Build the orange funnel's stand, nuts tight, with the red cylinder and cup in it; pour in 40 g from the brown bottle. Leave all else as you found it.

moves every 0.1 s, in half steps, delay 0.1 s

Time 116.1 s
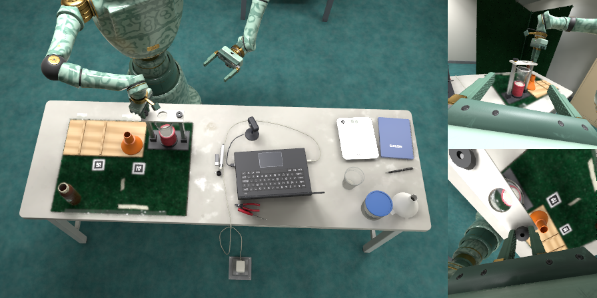C565 R412887472498600500441498419026e345811479 L485884524433497426426500567110e536835616

R500502500497616501500
R500502500499618502500e518462505
R497502501498618503500
R497502501498616503500
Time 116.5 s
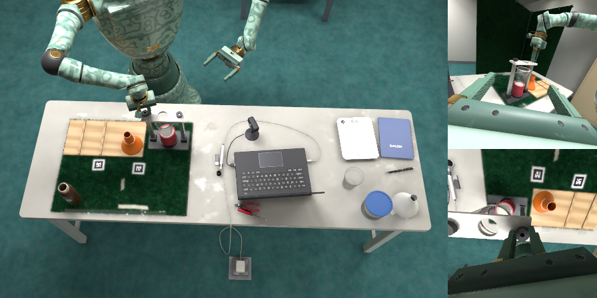C565 R412887472498600500400498496026e348803480 L485884524433497426426500567110e536835616

R497502501498616503500
R497504501498618503500
R499504502498610503500
R499504502499568502500
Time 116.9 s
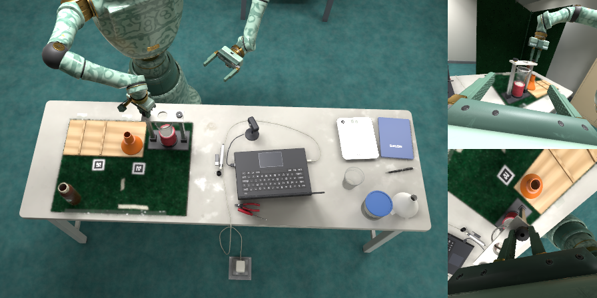C565 R412887472498600499426499567026e350798481 L485884524433497426426500567110e536835616

hold
hold
hold
R497504501501500503510
hold
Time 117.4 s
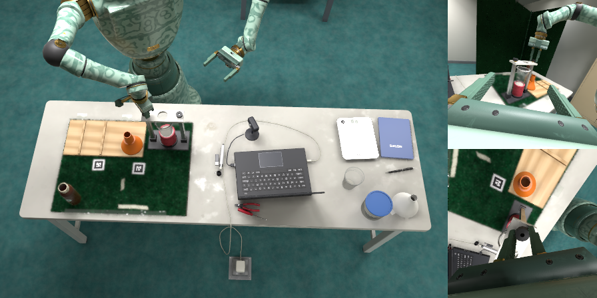C565 R412887472498600499440500580026e352795482 L485884524433497426426500567110e536835616

hold
R502498501500498500500
R501496503500472500500
R499498502500424500500
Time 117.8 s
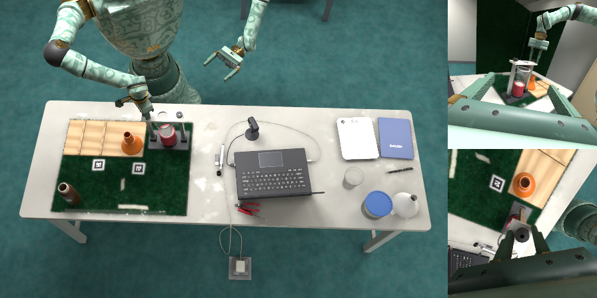C565 R412887472497600499438499579036e352796482 L485884524433497426426500567110e536835616

R500500500501392498500
R500500500503384499500
R498498499502384501500
R500498500500384500500
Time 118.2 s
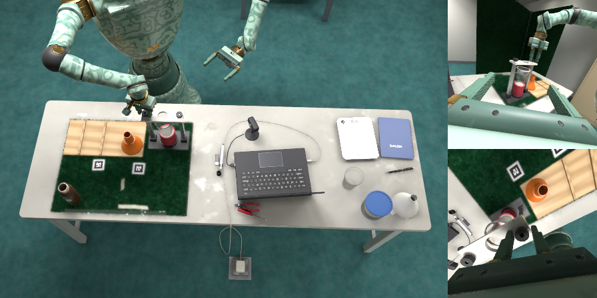C565 R412887472497600499402498522036e349802480 L485884524433497426426500567110e536835616

R500500500501382498500
R500500500503382499500
R498500499502384501500
R499498502500384500500
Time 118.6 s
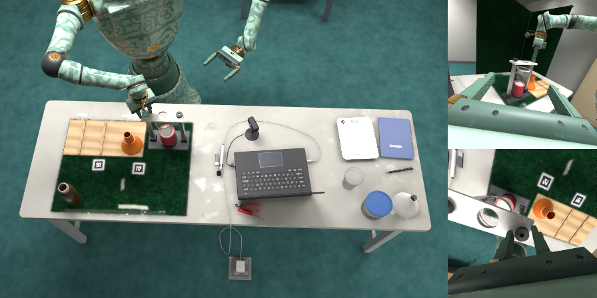C565 R412887472498600500422498437036e346809479 L485884524433497426426500567110e536835616

R499498502500384500500
R500500500502382501500
R500500500503382499500
R500500500501384498500
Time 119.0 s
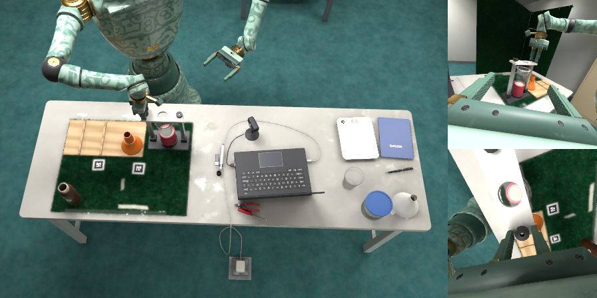C565 R412887472497600500512500401036e343817479 L485884524433497426426500567110e536835616

R500500500500384500500
R499500502500382500500
R499498502500382500500e497518501
R500498500502384501500
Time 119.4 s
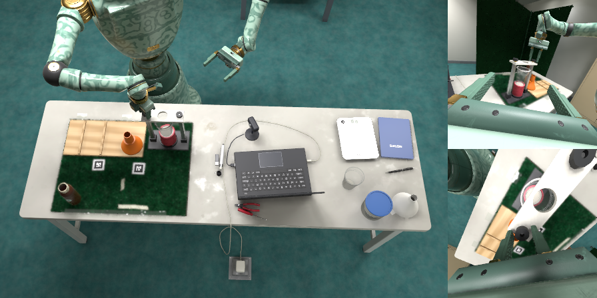C565 R412887472497600499578502438036e342821479 L485884524433497426426500567110e536835616

R500500500502384501500
R500500500501384498500
R498500499501382498500
R497500501500382500500
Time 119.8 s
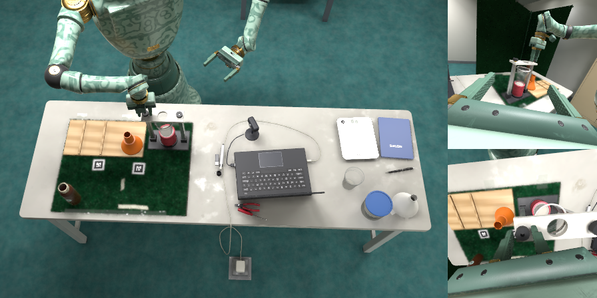C565 R412887472497600499594503533036e342828479 L485884524433497426426500567110e536835616

R499500502500384500500
R502498501502384501500
R500498500502410501464
R500500500500456500500
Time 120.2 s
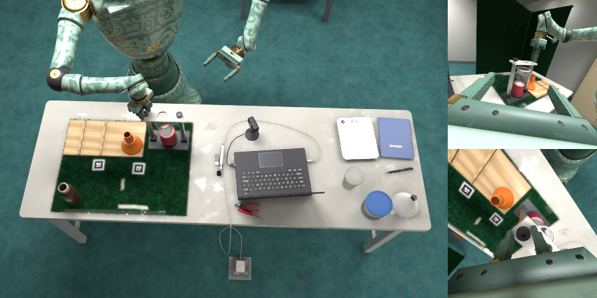C565 R412887472497600499536502593036e342833480 L485884524433497426426500567110e536835616

hold
hold
hold
hold
R499500502500550500500
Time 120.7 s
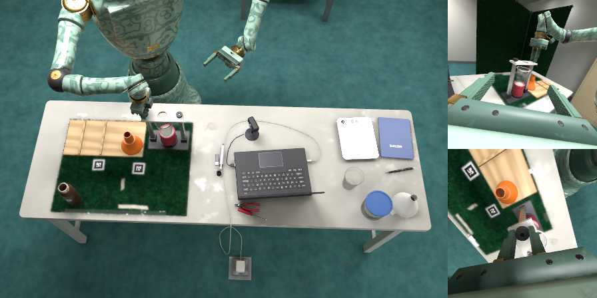C565 R412887472497600499525502597026e342833480 L485884524433497426426500567110e536835616

R499502502498600499500
R500502500498616499500
R500502500498616499500
R500502500498618499500
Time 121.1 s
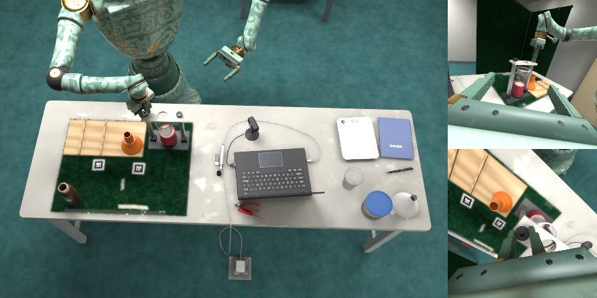C565 R412887472497600499582503557026e342828479 L485884524433497426426500567110e536835616

R500502500497618501500
R500502500497618501500
R498502499498618499500
R497502501498618499500
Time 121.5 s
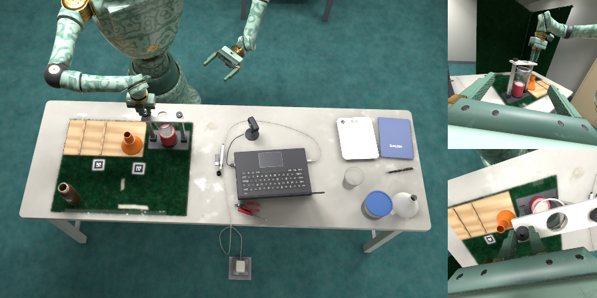C565 R412887472497600499598503482026e342824479 L485884524433497426426500567110e536835616

R499502502499616502500
R500502500499616502500
R500502500499618502500
R498502499497618501500e509466500
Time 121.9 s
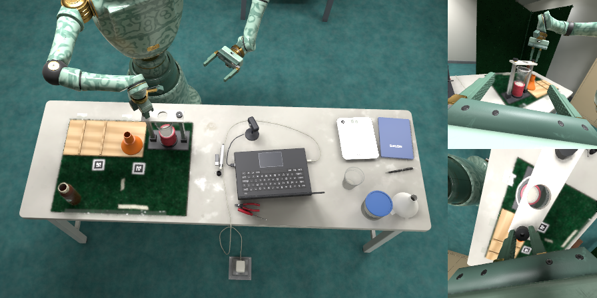C565 R412887472497600499548501412026e343819479 L485884524433497426426500567110e536835616

R497502501497618501500
R499502502497616501500
R500502500497616501500
R498504499497618501500
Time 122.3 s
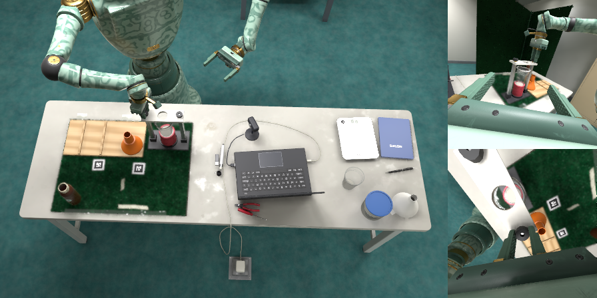C565 R412887473497600499451498413026e345810479 L485884524433497426426500567110e536835616

R498504499497618501500
R498504499497618501500
R498504499497616501500
R497504501499616502500
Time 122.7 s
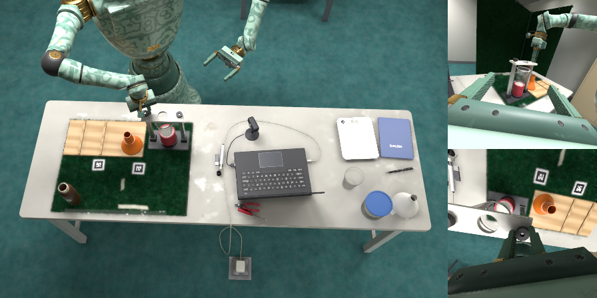C565 R412887472498600500404498474026e347806480 L485884524433497426426500567110e536835616

R499504502499618502500
R499504502498618503500
R497504501498608503500
R497504501499566502500
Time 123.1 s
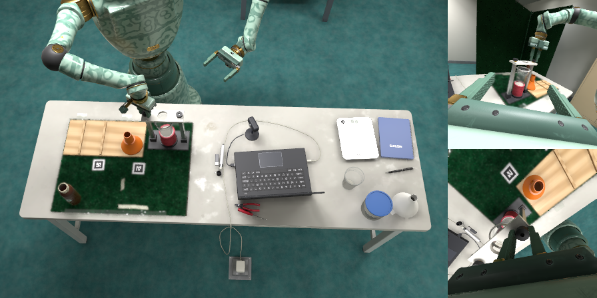C565 R412887472498600499426499567026e351798482 L485884524433497426426500567110e536835616

R497504501501522503500
hold
hold
R498504503502500501510
hold
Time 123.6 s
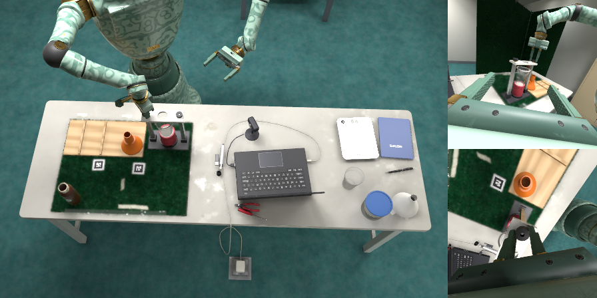C565 R412887472498600499440500580026e351797482 L485884524433497426426500567110e536835616

hold
hold
hold
hold
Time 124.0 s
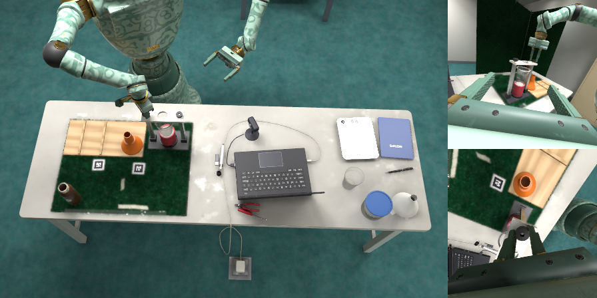C565 R412887472498600499441500581026e351797482 L485884524433497426426500567110e536835616

R500500500500490500500
R500498500500448500500
R499498502500406500500
R499500502502386501500e490524494
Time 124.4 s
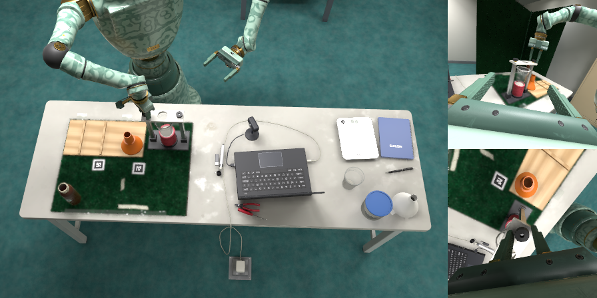C565 R412887472497600499421498562036e350800481 L485884524433497426426500567110e536835616

R500500500502382501500
R500498500503384499500
R498498499503384499500
R498500499501384498500
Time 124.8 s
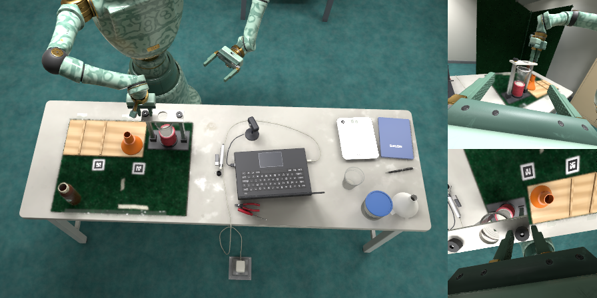C565 R412887472497600500403497478036e347806480 L485884524433497426426500567110e536835616

R500500500501382498500
R499500502502382501500
R500500500500384500500
R500500500500384500500
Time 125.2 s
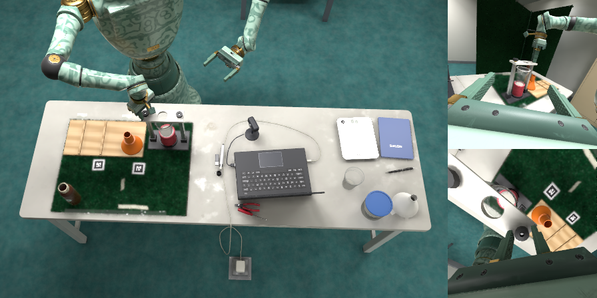C565 R412888472497600499457498410036e344813479 L485884524433497426426500567110e536835616

R499498502502382501500
R499498502502384501500
R500500500501382498500
R500500500501382498500
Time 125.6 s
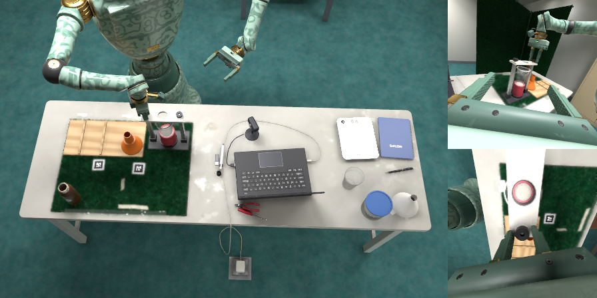C565 R412887472497600499543501410036e343819479 L485884524433497426426500567110e536835616

R498500499500384500500
R498500499500384500500e497518501
R500500500502382501500
R500498500500382500500
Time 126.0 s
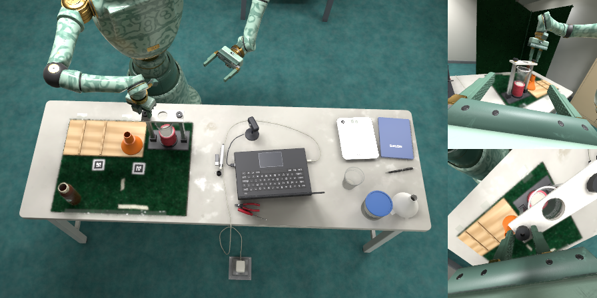C565 R412888472497600499598503478036e342824479 L485884524433497426426500567110e536835616

R499500502501384498500
R499500502501384498500
R500498500500382500500
R500498500500382500500
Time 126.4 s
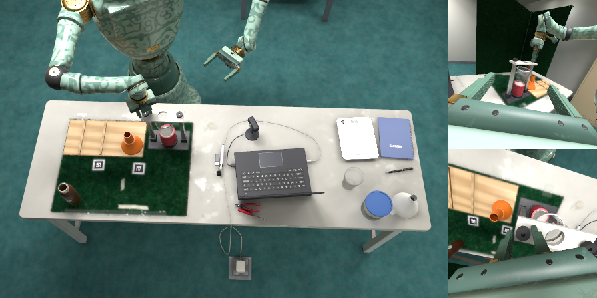C565 R412888472498600499578502562036e342830479 L485884524433497426426500567110e536835616

R500500500502392501464
R499500502500434500500
R499500502500476500500
hold
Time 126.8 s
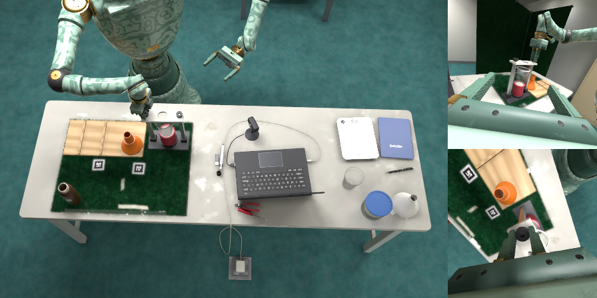C565 R412888472497600499527502596026e342833480 L485884524433497426426500567110e536835616

hold
hold
R500500500500550500500
R500500500500600500500
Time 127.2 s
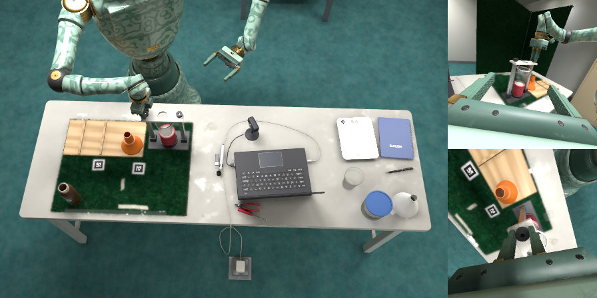C565 R412888472497600499539502592026e342832480 L485884524433497426426500567110e536835616

R499500502498616499500
R499500502497618501500
R500500500497618501500
R498500499498616499500
